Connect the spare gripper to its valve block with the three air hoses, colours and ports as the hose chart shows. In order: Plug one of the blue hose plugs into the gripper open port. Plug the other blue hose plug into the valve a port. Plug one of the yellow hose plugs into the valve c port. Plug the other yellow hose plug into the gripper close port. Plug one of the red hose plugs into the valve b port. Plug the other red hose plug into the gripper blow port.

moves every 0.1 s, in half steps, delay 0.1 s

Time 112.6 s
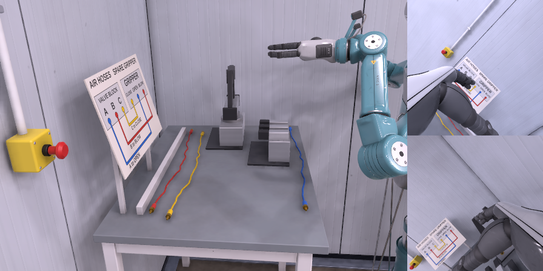C521 R607557629430506429429501570096t515488623i521606624m504606625e711598671 L558537518451505587587495549096t515512623i521394624m504394625e600592445

hold
B501500505
B504500516
B508500532
B513501547
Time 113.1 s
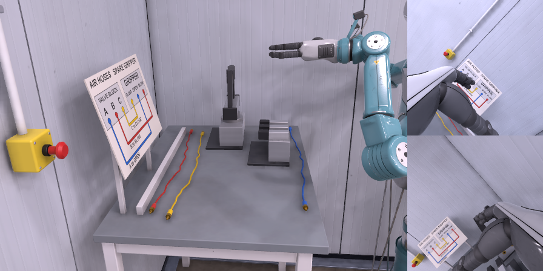C521 R604557627432506427427501568096t515488623i521606624m504606625e708598672 L558537514449505586586496552096t515512623i521394624m504394625e602592444

B516501559
B517501566
B517501569
B517501568
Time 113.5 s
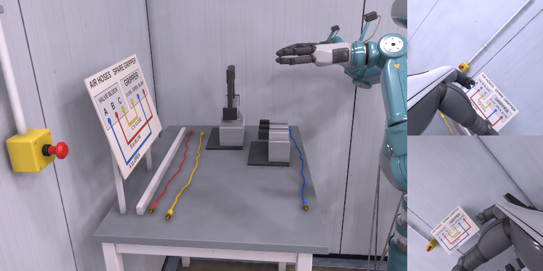C521 R582557611447506416416501554096t515488623i521606624m504606625e680598674 L558537492434505575575495566096t515512623i521394624m504394625e613592432

B517501563
B514501554
B511500542
B507500527
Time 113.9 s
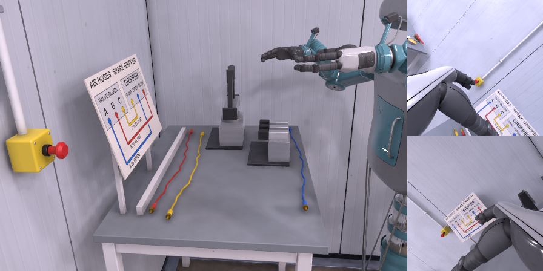C521 R565557592463506407407501537096t515488623i521606624m504606625e648598671 L562537470422505562562495579096t515512623i521394624m504394625e628592420

B503500511
hold
hold
hold
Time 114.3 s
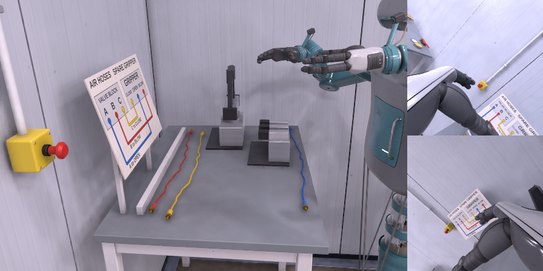C521 R562557588466506406406501534096t515488623i521606624m504606625e640598669 L564537466420505559559495581096t515512623i521394624m504394625e633592418

hold
hold
R503510504500496498500t500505501i500495501m500494500 Lt500495501i500505501m500506500
R509524511500492498500t500511501i500489501m500489500 Lt500489501i500511501m500511500
R515546522501484496500t500511501i500488501m500488500 Lt500489501i500512501m500512500
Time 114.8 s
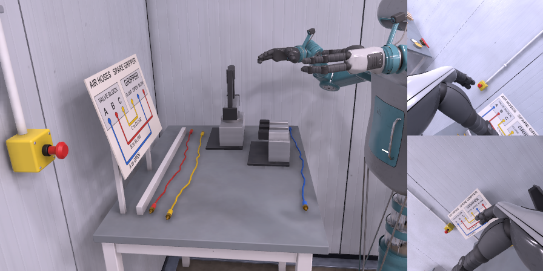C521 R563558589467506406406502533096t515489623i521604625m504605625e641598670 L564537466420505559559495581096t515511623i521396625m504395625e632592418

R520564531501476494500t500513500i500488500m500488500e581476527 Lt500487500i500512500m500512500
R523574537501472492500t500512500i500489500m500488500e573502511 Lt500488500i500511500m500512500
R523578541501470492500t500512500i500489500m500488500e547564478 Lt500488500i500511500m500512500
R527582544503470492500t500513500i500489500m500488500e533592460 Lt500487500i500511500m500512500
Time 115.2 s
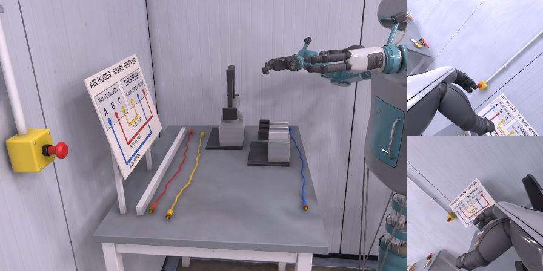C521 R567570594481507402402506519070t515504624i521589626m504590625e655596674 L564537466420505559559496580070t515496624i521411626m504410625e632592418

R532584547509470493500t500512500i500489500m500488500e529576461 Lt500488500i500511500m500512500
R534582553519476494500t500510500i500488500m500488500 Lt500490500i500512500m500512500
R533570561531484498500t500509500i500489500m500489500 Lt500491500i500511500m500511500
R530560564540494499500t500508500i500494500m500495500 Lt500492500i500506500m500505500
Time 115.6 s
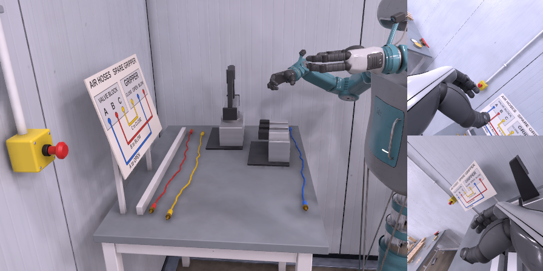C521 R574587604500514401401510501042t515518624i521575626m504575625e662611667 L564537466420505559559495581041t515482624i521425626m504425625e632592418

R526550566548500500500t500503500i500496500m500496500 Lt500497500i500504500m500504500
R524546566552504503500t500503500 Lt500497500
R524544566552506503500t500502499i500496499m500497499 Lt500497499i500504499m500503499
R524544566552508503500t500501500i500499500m500499500 Lt500499500i500501500m500501500
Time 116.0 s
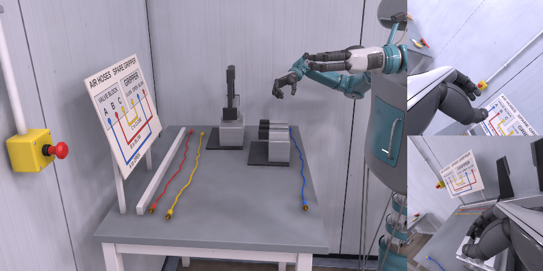C521 R579599618501543410400509503029t515525625i521568626m504568625e669608668 L564537466420505559559496581028t515475625i521432626m504432625e632592418

R524542566552508503500t500501500 Lt500499500
R526544566550506504500
R524544566550506504500i500501500 Li500499500
R524546564552506503500
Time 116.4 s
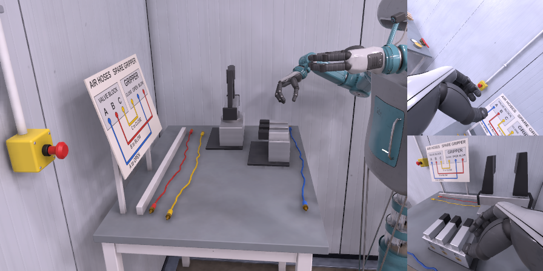C521 R584609633495572431401503511026t515526624i521567626m504567625e676607668 L564537466420505559559495581026t515474624i521433626m504433625e632592418

R524546564552508503500
R524546564550508502500
R524546564550508502500
R524548562550506502500
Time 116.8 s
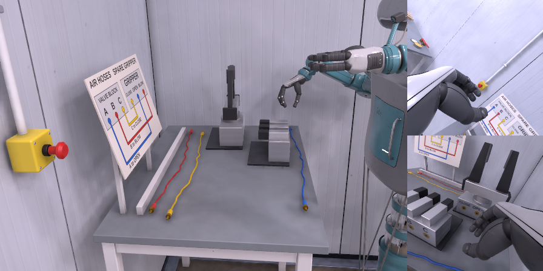C521 R589620648490592462401496517026t515526624i521567626m504567625e683608665 L564537466420505559559495581026t515474624i521433625m504433625e632592418

R524548562550506504500
R523546559548506504500e544506475
R520540551542506503500
R515532538532504502500
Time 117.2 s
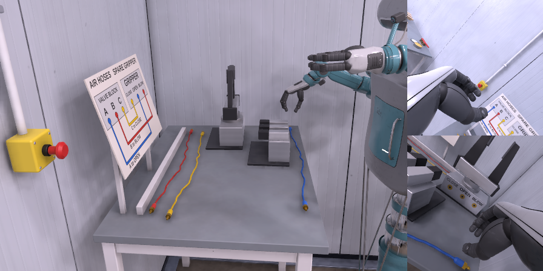C521 R594630662486599496403487518026t515526624i521567626m504567625e692610660 L564537466420505559559496581026t515474624i521433625m504433625e632592418

R511522526522504501500
R506512515512502500500
R501506506
R500502502502500500500
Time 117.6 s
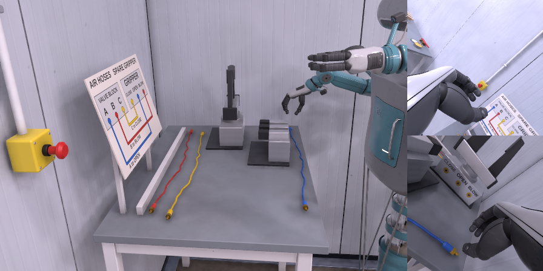C521 R596635669485598514403483518026t515526624i521567626m504567625e696611657 L564537466420505559559495581026t515474624i521433625m504433625e632592418

hold
hold
R498514498497500496500t500498500i500502500m500502500
R494530497491498489500t500495500i500505500m500505500
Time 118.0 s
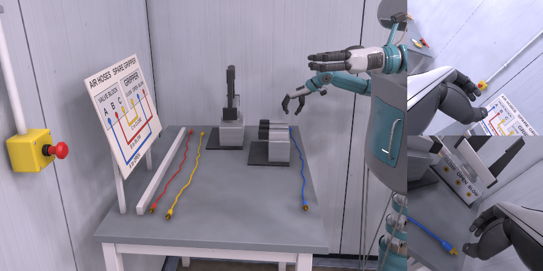C521 R596635669485598515403483518026t515526624i521567626m504567625e696611657 L564537466420505559559495581026t515474624i521433625m504433625e632592418

R491552495488494480500
R489568493485492474500
R491568493487494478500
R495556495492496485500
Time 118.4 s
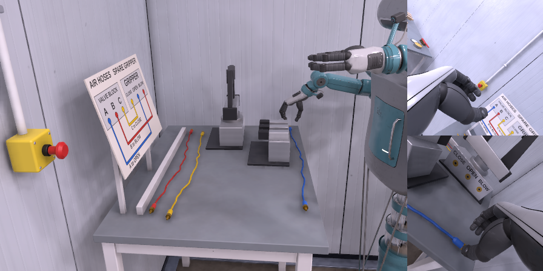C521 R595645668497600507401496515035t515522624i521572626m504572625e691610661 L564537466420505559559495581026t515474624i521433625m504433625e632592418

R498538498
R500522500
R500510500
hold
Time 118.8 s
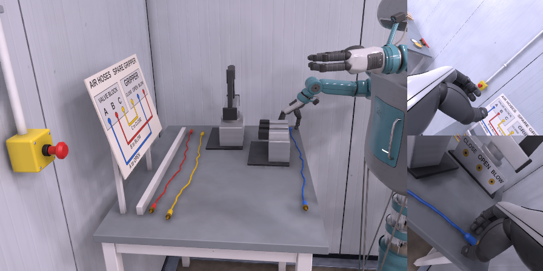C521 R595653667504600503401504513036t515522624i521572626m504572625e689610662 L564537466420505559559495581026t515474624i521433625m504433625e632592418

hold
R500502500
R500506500
R500508500
R500510500
hold
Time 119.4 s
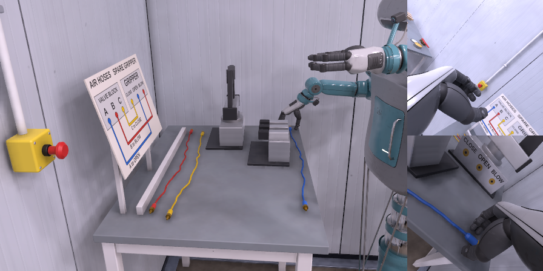C521 R594654667503600503401503514035t515522624i521571625m504572625e689610662 L564537466420505559559495581026t515474624i521433625m504433625e632592418

hold
Ri500503501
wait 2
R500502500504500497500t500502500i500501500m500499500
R496494501511500495500t500507499i500497499m500498499
Rt501511498i500494499m500496499
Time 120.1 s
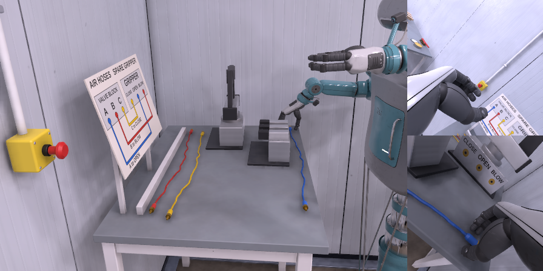C521 R594654667503600504401503514035t515522624i521571625m504572625e689610662 L564537466420505559559495581026t515474624i521433625m504433625e632592418

R498498502t501510498i500494499
R500502502t501511497i500493499m500496499
R500504502t499498502i500500501m500497501
Rt499496502i500502501m500500501
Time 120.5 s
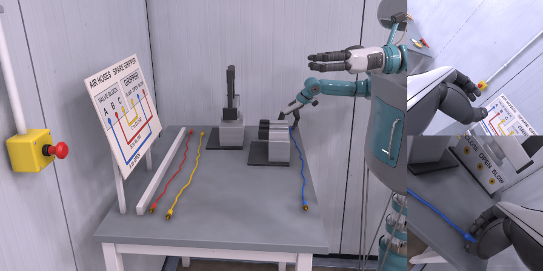C521 R594653667505600508401504514019t516533622i521564624m504568624e687610662 L564537466420505559559495581026t515474624i521433625m504433625e632592418

R500504500t500501500i500499500m500499500
Rt501507498i500495499m500497499
Rt501512496i500492498m500495498
Rt501510497i500493498
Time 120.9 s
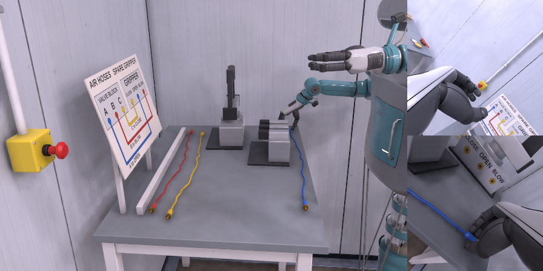C521 R594654668505600508401503514016t516534623i521563624m504566625e687610662 L564537466420505559559496581026t515474624i521433625m504433625e632592418

Ri500494498m500497499
hold
Rt501508498m500497500
Ri500494499
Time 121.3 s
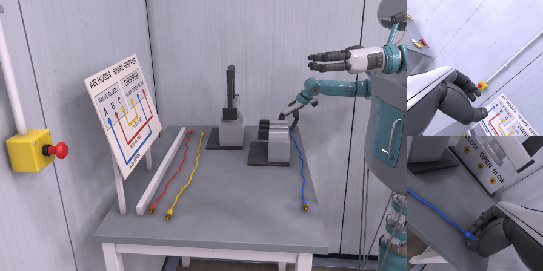C521 R594654668505600508401503514011t516536622i521561624m504563624e687610662 L564537466420505559559495581026t515474624i521433625m504433625e632592418

hold
Rt501509497i499493498m500497499
Rt501510497i499492498m500496499
Re499510494
